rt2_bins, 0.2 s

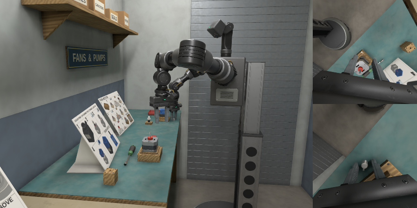R 434 -517 817, 0 0 -100, 49 87 0, 39. L 363 417 1042, 0 0 -100, 79 61 0, 42. Base. Camera 144 1563 1344, 21 -96 -19, -98 -21 0

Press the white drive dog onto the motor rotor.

0 128 128 127 128 128 128 165 128 128 128 128 128 128 158 128 128 128
